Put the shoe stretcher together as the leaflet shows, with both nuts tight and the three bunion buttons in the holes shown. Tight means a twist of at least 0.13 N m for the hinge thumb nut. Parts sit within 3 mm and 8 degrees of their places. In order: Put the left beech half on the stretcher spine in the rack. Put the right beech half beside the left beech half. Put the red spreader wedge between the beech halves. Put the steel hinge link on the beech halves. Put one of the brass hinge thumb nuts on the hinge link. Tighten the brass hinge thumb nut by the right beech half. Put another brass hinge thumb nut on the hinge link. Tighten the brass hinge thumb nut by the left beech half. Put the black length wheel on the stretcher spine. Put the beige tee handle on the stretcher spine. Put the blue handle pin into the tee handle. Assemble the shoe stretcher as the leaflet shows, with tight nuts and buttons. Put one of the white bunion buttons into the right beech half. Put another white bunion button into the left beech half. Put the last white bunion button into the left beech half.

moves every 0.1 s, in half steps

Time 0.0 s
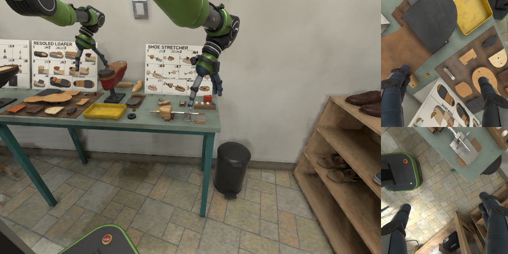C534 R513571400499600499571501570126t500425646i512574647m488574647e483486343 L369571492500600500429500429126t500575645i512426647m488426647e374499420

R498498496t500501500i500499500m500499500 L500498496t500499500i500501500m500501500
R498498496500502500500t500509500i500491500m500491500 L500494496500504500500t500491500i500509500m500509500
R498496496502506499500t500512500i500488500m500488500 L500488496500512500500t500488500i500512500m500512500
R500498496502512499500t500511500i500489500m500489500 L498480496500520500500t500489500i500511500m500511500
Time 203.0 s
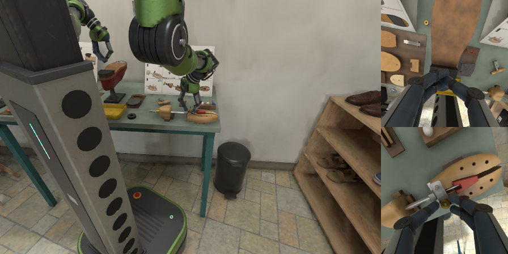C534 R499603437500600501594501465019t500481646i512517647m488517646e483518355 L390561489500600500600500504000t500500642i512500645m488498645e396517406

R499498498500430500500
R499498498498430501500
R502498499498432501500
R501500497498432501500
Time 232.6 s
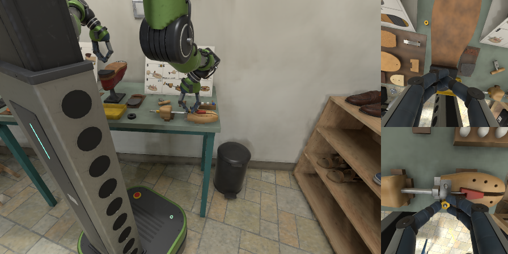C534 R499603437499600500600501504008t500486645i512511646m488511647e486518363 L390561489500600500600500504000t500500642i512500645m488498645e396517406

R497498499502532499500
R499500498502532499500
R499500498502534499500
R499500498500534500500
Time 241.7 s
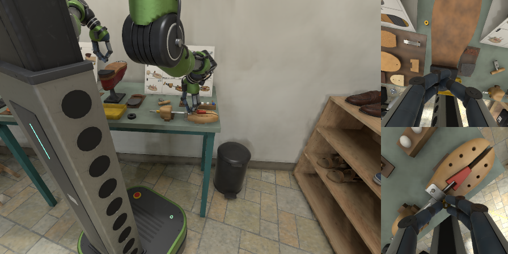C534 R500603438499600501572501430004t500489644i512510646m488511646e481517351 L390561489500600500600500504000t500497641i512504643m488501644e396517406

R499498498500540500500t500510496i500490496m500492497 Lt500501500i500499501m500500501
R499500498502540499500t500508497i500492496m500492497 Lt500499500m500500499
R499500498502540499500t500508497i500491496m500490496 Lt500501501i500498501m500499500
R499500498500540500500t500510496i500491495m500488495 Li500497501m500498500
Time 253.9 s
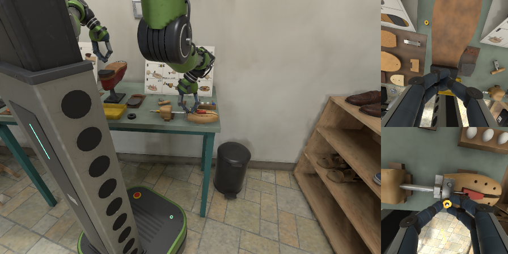C534 R499604436506600501598494516007t500491646i512517646m488511646e486518362 L390561489500600500600500504000t500500643i512500645m488500645e396517406

Rt500507496i500494498m500494498 Lt500495498i500503499m500503499
R503502501t500517491i500486495m500485494 Lt500488494i500509496m500509496
Rt500525484i500479491m500478490 Lt500492496i500507497m500507497
Rt500524485 Lt500505502i500496501m500497501
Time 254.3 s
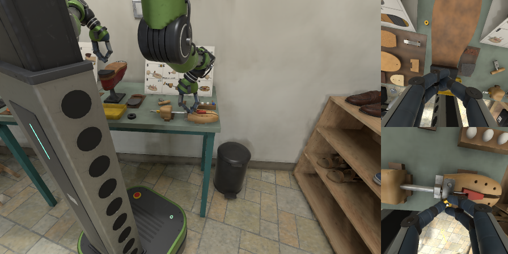C534 R499604436506600501598494516000t500494644i512513645m488507645e486518362 L390561489500600500600500504000t500498642i512501644m488501645e396517406

Rt500523486i500482492 Lt500507503m500495502
R503504501502502499500 Lt500505502i500496501m500496501
R503504503502508499500m500481490 Lt500497499i500503499m500503499
R503502503500512500500 Lt500494497i500505498m500505498
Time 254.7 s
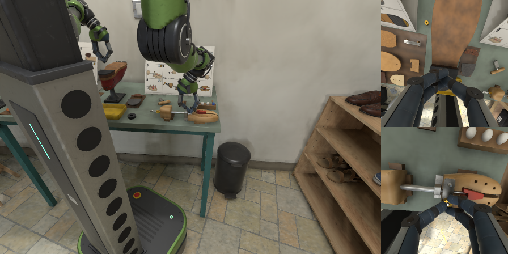C534 R499604436507600501599493515000t500496642i512514645m488507646e486518361 L390561489500600500600500504000t500500643i512500645m488499645e396517406

R503502503500516500500 Li500505498m500505498
R503502503500518500500 Lt500504502i500498501m500498501
R503502503502518499500 Lt500505502i500496501m500496501
R505502502502518499500 Li500496502
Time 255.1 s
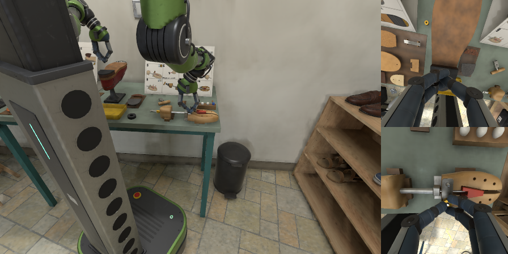C534 R498604436507600500600493505000t500496642i512514645m488507646e485518361 L390561489500600500600500504000t500500643i512500645m488500645e396517406

R505502502502518499500 Lt500501500i500499500m500499500
R505502502500518500500 Lt500495497i500505498m500505498
R505502502500518500500 Lt500493496i500506497m500506497
R505502502500516500500 Lt500493496i500506497m500506497
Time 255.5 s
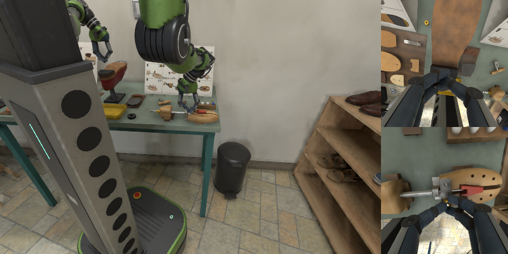C534 R498604437507600499600493494000t500496642i512514645m488507646e485518359 L390561489500600500600500504000t500498642i512501644m488501644e396517406

R504502500502512499500 Lt500495498i500504498m500504498
R504502500502508499500 Lt500495497i500504498m500504498
R504502500502508499500
Lt500497498i500502499m500502499
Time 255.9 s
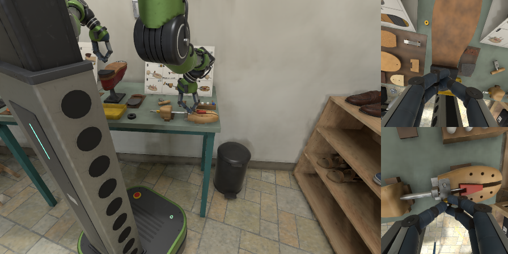C534 R498604437507600499599493489000t500496642i512514646m488507646e485518359 L390561489500600500600500504000t500498642i512501644m488501644e396517406

R504502500500506500500 Lt500496497i500504498m500504498
R504502500500506500500 Lt500494497i500505498m500505498
R504502500500508500500 Lt500493496i500506497m500506497
Lt500492496i500506497m500506497
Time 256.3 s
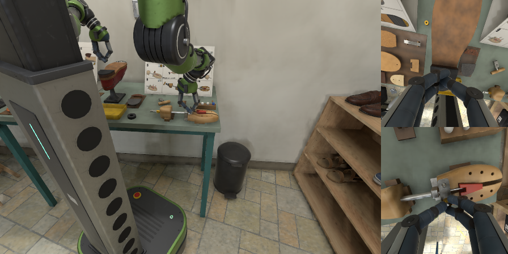C534 R498604437507600499599493485000t500496642i512514646m488507646e484518358 L390561489500600500600500504000t500498642i512502644m488502644e396517406

R504502500502506499500 Lt500495498i500503499m500503499
R504502500502506499500 Lt500496498
R506502499502506499500 Lt500498499i500502499m500502499
R506502499500508500500 Lt500502501i500499501m500499501
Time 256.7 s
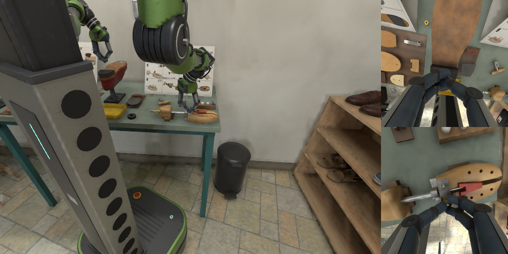C534 R498604437507600499598493482000t500496642i512514646m488507646e484518358 L390561489500600500600500504000t500498642i512501644m488501644e396517406

R506502499500512500500
R506502499500514500500 Lt500499500i500499500m500500499
R506502499502512499500 Lt500503502i500498501m500498501
R506502499502510499500 Li500497501m500497501
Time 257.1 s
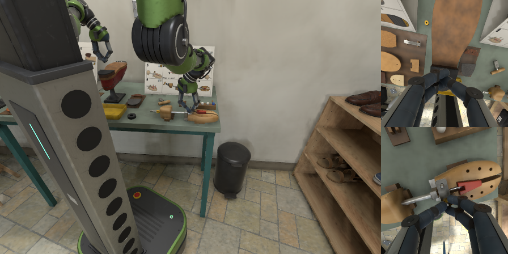C534 R498604437506600499597493475000t500496642i512514646m488507646e484518357 L390561489500600500600500504000t500499643i512500645m488500645e396517406

R506502499500508500500 Lt500501500i500499500m500499500
R506502499500506500500 Lt500505502i500496501m500496501
R504502500500506500500 Lt500504501i500497501m500498501
R504502500502506499500 Lt500496498i500504498m500504498
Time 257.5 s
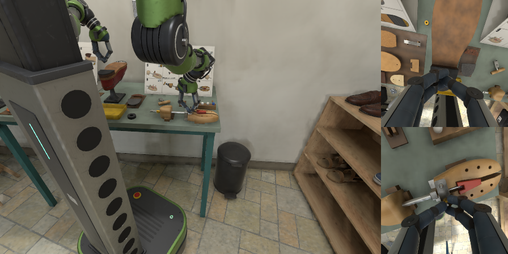C534 R498603437506600498596494472000t500496642i512514646m488507646e484518357 L390561489500600500600500504000t500500643i512499645m488499645e396517406

R504502500502506499500 Lt500493496i500506497m500506497
R506502499500506500500 Li500506497m500506497
R506502499500508500500 Lt500496498i500503499m500503499
Lt500496497i500504498m500504498
